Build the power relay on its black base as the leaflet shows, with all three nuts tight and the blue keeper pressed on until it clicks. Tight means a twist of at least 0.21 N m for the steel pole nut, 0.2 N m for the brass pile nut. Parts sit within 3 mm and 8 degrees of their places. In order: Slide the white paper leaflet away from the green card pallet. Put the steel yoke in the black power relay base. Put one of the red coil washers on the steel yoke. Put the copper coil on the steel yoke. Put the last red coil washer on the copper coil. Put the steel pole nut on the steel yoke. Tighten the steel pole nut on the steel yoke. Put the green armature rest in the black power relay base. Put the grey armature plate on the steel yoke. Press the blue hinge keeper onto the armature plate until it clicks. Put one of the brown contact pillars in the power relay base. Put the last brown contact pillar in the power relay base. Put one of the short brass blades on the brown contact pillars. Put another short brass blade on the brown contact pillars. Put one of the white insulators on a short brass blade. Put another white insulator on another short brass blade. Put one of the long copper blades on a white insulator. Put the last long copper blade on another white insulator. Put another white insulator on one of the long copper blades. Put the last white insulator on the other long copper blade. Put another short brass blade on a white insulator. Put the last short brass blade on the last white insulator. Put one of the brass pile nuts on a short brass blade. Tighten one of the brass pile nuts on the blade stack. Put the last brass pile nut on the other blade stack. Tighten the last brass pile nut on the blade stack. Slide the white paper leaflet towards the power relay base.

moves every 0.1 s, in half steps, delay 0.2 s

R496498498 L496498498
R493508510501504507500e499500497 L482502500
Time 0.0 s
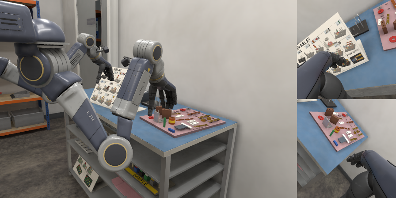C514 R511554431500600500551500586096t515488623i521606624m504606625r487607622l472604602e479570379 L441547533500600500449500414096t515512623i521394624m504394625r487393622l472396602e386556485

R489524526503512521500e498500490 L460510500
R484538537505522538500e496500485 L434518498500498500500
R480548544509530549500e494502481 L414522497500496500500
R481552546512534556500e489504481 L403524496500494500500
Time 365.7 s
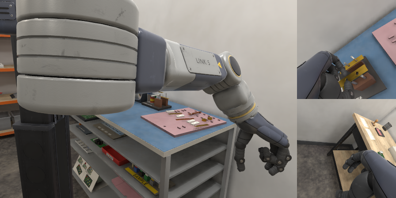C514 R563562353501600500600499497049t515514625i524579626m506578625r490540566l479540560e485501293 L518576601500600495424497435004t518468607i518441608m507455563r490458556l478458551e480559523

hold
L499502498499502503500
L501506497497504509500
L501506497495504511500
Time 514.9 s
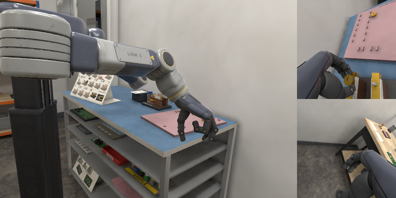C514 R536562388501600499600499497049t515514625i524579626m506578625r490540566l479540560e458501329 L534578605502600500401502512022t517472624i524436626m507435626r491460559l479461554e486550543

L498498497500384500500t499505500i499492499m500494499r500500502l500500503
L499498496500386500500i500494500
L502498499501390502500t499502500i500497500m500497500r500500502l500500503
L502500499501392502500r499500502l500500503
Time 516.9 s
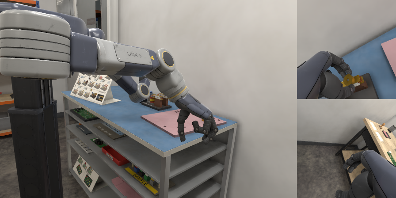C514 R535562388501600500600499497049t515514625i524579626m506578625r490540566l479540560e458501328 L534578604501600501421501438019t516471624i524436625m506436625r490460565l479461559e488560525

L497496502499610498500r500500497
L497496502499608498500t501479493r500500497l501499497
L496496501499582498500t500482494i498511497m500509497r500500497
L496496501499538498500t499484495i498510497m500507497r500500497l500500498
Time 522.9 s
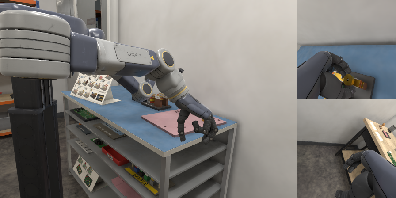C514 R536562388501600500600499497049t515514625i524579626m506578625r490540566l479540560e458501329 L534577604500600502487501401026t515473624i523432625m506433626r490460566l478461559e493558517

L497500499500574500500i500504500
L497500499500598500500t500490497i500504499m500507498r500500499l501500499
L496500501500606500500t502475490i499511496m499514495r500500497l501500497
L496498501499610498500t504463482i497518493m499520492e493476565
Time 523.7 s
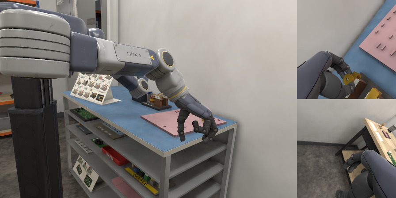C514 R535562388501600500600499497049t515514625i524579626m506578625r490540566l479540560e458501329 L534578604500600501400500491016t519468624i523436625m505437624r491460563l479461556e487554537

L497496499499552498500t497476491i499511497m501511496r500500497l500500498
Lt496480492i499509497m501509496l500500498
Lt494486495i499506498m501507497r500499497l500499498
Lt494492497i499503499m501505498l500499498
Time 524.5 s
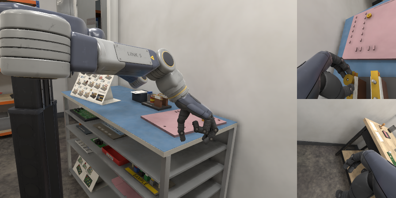C514 R536562388501600500600499497049t515514625i524579626m506578625r490540566l479540560e458501329 L534577605501600500405501532020t515470624i524435625m506436625r491460558l479460552e485546548

L499500496500404500500t502502500i500497500m500497500
L498498494500388500500t502505500i500495500m500494500r500500501l500500501
L499496496501384502500t499506500m500495500r500500504l500500503
L499498498501386502500t498505500r500500503l500500503e513526419
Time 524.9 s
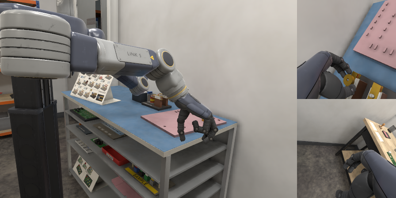C514 R536562388501600499600499497049t515514625i524579626m506578625r490540566l479540560e458501329 L534578604501600500405501469026t518473624i524432625m506433625r491461559l479461553e488557532

L499498498500388500500l501501503
L500498500500392500500i500499500m501499500r500500502l501501502
L501498502503396501500t499500500l500500502
L500498500504430502500l500500502
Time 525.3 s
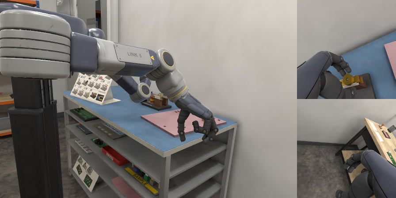C514 R536562388501600500600499497049t515514625i524579626m506578625r490540566l479540560e458501329 L534577604501600500461500408034t516478624i524429625m506429625r491461562l479462557e491560518

L500496500502472503500r499500502
L498498501501494502500l500500501
Ll500499501
Lt500497500i500502500m500503500r500499501
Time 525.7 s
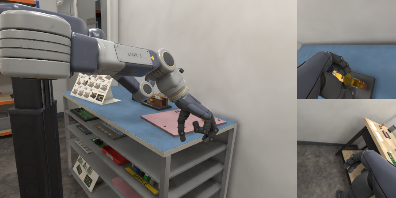C514 R536562388501600500600499497049t515514625i524579626m506578625r490540566l479540560e458501329 L534577604500600502492502400034t515478624i524429625m507429625r490461565l479462559e493558517

L497498499500504500500t500495500i500505500m500505500r500499501
L496500501500508500500m500505500
L494500502499516498500t499496500i500505500m500505500
L496500501499524498500t499496500i500505500m500504500
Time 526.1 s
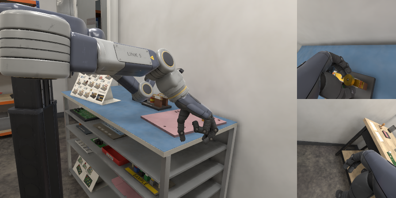C514 R536562388501600500600499497049t515514625i524579626m506578625r490540566l479540560e458501329 L534577604500600502487502401025t516473624i524433625m507433625r490460566l479461560e493558516

L497500499500552500500t500499500i499501500m500501500
L496500498498586501500t501487496i499506498m499506497r500499499l500500499
L494500499500604500500t503474490i498513495m499513494r500500497l501500497
L497498499499608498500t503468486i498517494m499516492
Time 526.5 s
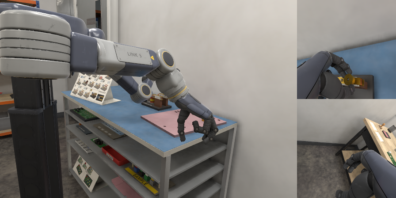C514 R536562388501600500600499497049t515514625i524579626m506578625r490540566l479540560e458501329 L534578604500600501450501413021t515470624i524434625m506435625r490460566l479461560e490560519

L497498499499610498500t503468485i497518493m500517492r500500497e493472572
L499498498499612498500t503469486i497518494r500500497l501500498
L499496498499610498500m500516493l500500498
L499496498499606498500t504471488i497517495m499516494r500500497l500500498
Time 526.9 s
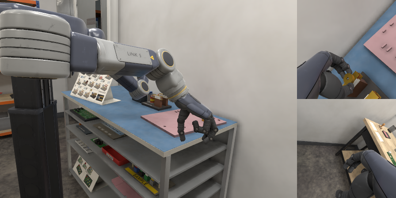C514 R535562388501600500600499497049t515514625i524579626m506578625r490540566l479540560e458501329 L534578605501600500401501489016t515468623i525436625m507437624r490460562l479461556e488555535

L496496498501578497500t504475490i497514496m499513495r500500497l500500498
L495496496502534499500t503479492i497511496m499511496l500499498
Lt503484495i497509497m500508497r500499497l500499498
L495498496500500500500t502488497i498507498m500506498l500499498
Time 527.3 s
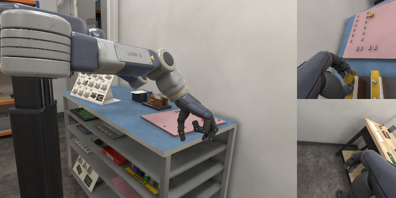C514 R536562388501600499600499497049t515514625i524579626m506578625r490540566l479540560e458501329 L534578605502600500406502534017t515468623i525436625m506437625r490460559l479460554e485546549

Lt502491497i498506498m501505498l500499498
L496498498500500500500t502492498i499505499r500499499
Lm501505498l500499499
Lr499498499
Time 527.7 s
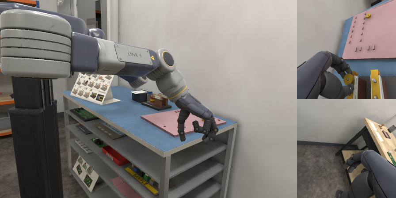C514 R536562388501600499600499497049t515514625i524579626m506578625r490540566l479540560e458501328 L534578605502600500406502535018t515469624i524435625m506436625r490459557l478459551e485545549

Li498506498
hold
L496498498500496500500t501495499i499504499m500503499
L495498496500490500500t500499500i501500500m500501500r501501500
L495498496501466502500t500501500i501499500m500499500
L498498497499426503500t500503500i500497500m500497500
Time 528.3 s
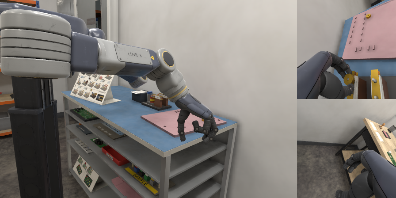C514 R536562388501600499600499497049t515514625i524579626m506578625r490540566l479540560e458501328 L534578605502600500406502533020t515470624i524435625m506436625r490458556l478458551e485546548

L498498497499396503500t500504500i500496500m500496500
L497498495500386500500t501506500i499495500m500494500r500501502l500501501
L498498497502386499500m500496500r499499504l500502504e513540409
L499498498501386502500r499501505l501503504
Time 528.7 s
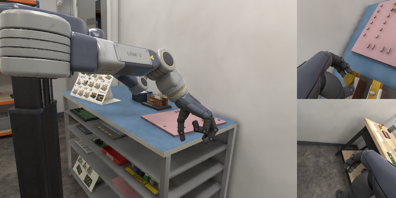C514 R535562388501600499600499497049t515514625i524579626m506578625r490540566l479540560e458501329 L533578604501600500403501475026t514473624i525431626m506432626r491458556l478458551e487558532

L500498500501388502500t500502500l501501505
L498498501503390501500r500503504
L500498500503400501500l500500503
L501494502503438501500r500501503
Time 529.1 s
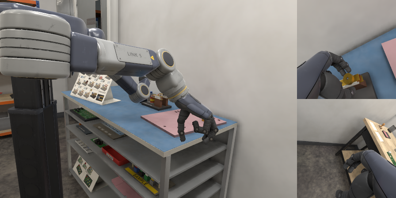C514 R536562388501600500600499497049t515514625i524579626m506578625r490540566l479540560e458501329 L534578604501600500455500411033t515477624i524428626m506429626r490459561l479461556e490560518

Ll500500502
hold
L497500499501500502500r500499501
Lr500499501l501500501
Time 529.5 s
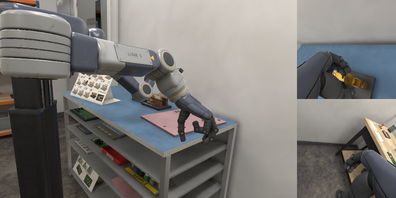C514 R536562388501600500600499497049t515514625i524579626m506578625r490540566l479540560e458501329 L534577604500600501492501400034t515477624i524428626m506429626r490461565l478461559e493558517

Lr500499501
L497498499t500497501i500505500m500505500
L498498501500504500500t500496501m500506500
L498498501500510500500t500496500i500506500
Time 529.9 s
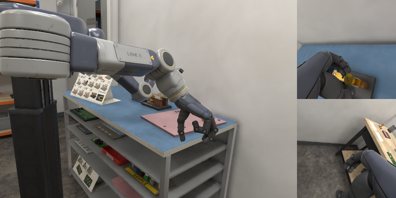C514 R536562388501600500600499497049t515514625i524579626m506578625r490540566l479540560e458501329 L534577604500600502492502400033t515477624i524429626m506430626r490460566l479461560e492558517

L497498502500516500500t500494500i500506500m500505500
L497500502499528498500t501489497i499505499m500505498r500500499l500500499
L497500499499560498500t502476492i498512496m500511495r500500497l500500497
L496500498500590500500t503473489i498513495m500512494
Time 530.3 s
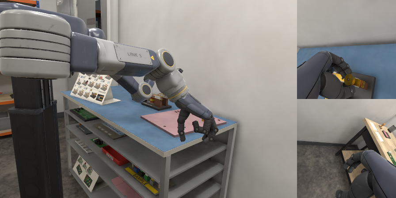C514 R536562388501600500600499497049t515514625i524579626m506578625r490540566l479540560e458501329 L534577604500600502482502402022t515472625i524435626m506436626r490460566l479461560e491559517

L496500501500604500500t501480493i498512496m500509496r500500497
L496498501500610500500t501477491i498514495m500511495r500500497l501499498
L497498499499612498500l501499498
L497498499499610498500t501478492r500500497l501499498e494454584
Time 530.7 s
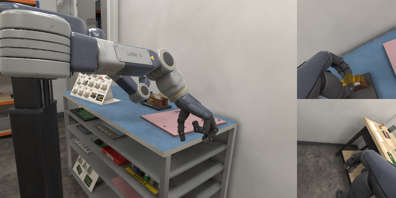C514 R535562388501600500600499497049t515514625i524579626m506578625r490540566l479540560e458501329 L534578604500600501424501435017t516468624i524435625m506437625r490460562l479461557e488560527

L497498499499608498500t501479492i498513496m499510496r500500497l500500498
L497498499500604500500t501480493i498512496m499509496l500500498
L494498499500570500500t501481494i498511497r500499497l500500498
L494498499499528498500t501482494m500508497l500499498
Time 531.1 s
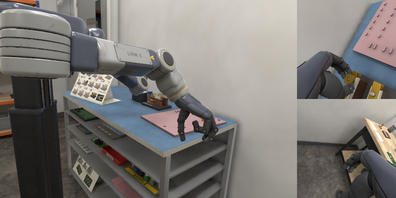C514 R536562388501600500600499497049t515514625i524579626m506578625r490540566l479540560e458501328 L534578605501600500403501522017t516468624i524435625m506437624r490460559l479460554e485548546

Lt500483494
Lt500484495r500499499l500499499
Lt500487495i499509497m500507497
L496498498498494501500t500495499i499504499m500503499
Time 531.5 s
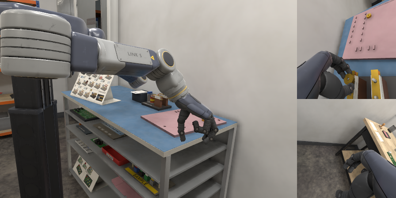C514 R536562388501600500600499497049t515514625i524579626m506578625r490540566l479540560e458501328 L534578605502600500406502535017t516468624i524434625m505437625r490459557l478459552e485546549

L496498498499486503500t500501500i500499500m500499500r500501500
L496500498501454502500t501502500i500498500m500498500
L498500497500414500500t501503500i500497500m500497500e519558422
L498498497500392500500t501504500i500496500m500497500
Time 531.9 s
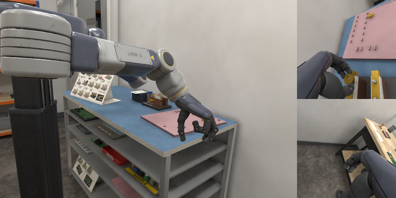C514 R536562388501600499600499497049t515514625i524579626m506578625r490540566l479540560e458501329 L534577605501600500403501526020t515470624i524433625m505435625r490459557l478458552e485549545

L499498496501384502500t500506500i500496500m500495500r500500503l500501501
L499498496501384502500t499506500i500498500m501496500r500501504l501503503
L499496498500388500500r500500507l501502505
L500496500500390500500
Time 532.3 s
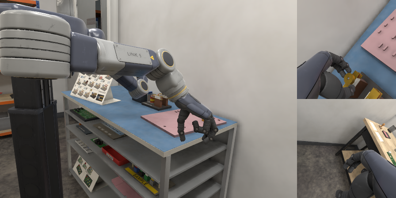C514 R536562388501600500600499497049t515514625i524579626m506578625r490540566l479540560e458501329 L533578604501600500415501447030t516475624i524429625m505431625r491460558l478459552e488560526

L502498499501392502500r500500503
L503496501504414502500r500500502l500500502e526476478
L501496502504456502500t500500501r500500502
Ll500500502
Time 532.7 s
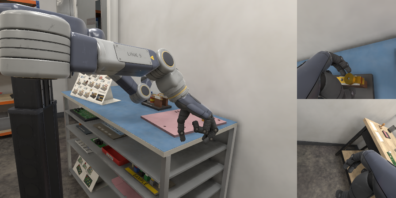C514 R536562388501600500600499497049t515514625i524579626m506578625r490540566l479540560e458501329 L534578604501600501480501402034t515478624i524429625m506429625r491460564l479461557e492559517

L497498499500500500500l500500502
hold
hold
L500500500500504500500t500494500i500505500m500505500
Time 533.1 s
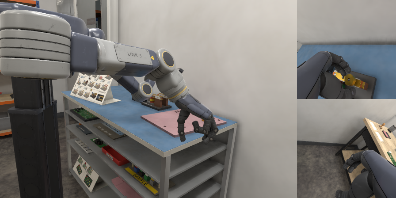C514 R535562388501600500600499497049t515514625i524579626m506578625r490540566l479540560e458501329 L534577604500600502492502400034t515478625i524429625m506429625r491460565l479461559e493558517

L500500500500510500500
L497500499500516500500t500494500i500505500m500505500
L497500499500528500500t500495500i500505500m500505500
L497500499500560500500t501489497i499505499m500504499l500500499
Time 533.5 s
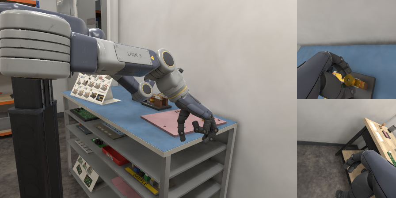C514 R536562388501600500600499497049t515514625i524579626m506578625r490540566l479540560e458501329 L534577604500600502486502401025t515473625i524433625m506433625r491460566l479461559e492559517

L496498501500590500500t502475491i498512496m499511496r499500498l500500497
L496498501500604500500t503468486i497516494m499514493r500500497l501500497
L497498502499610498500t502474489i498514495m500512494
L497498502499612498500t501476491i498514496m500512495r500500497l501499498
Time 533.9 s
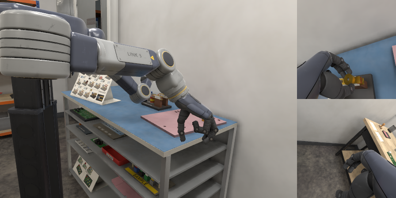C514 R535562388501600500600499497049t515514625i524579626m506578625r490540566l479540560e458501329 L534578604500600501431501428017t516468624i524435625m505436625r490460564l479461557e489561523

L498498501499610498500t501478492m500511496r500500497l500500498
L498496501499608498500t500480492i498513496m500510496l500500498e491440590
L498496501499604498500t500483494i498509497m501507497r500500497l500500498
L497496499499570498500t499487496i498507498m501505498l500499498
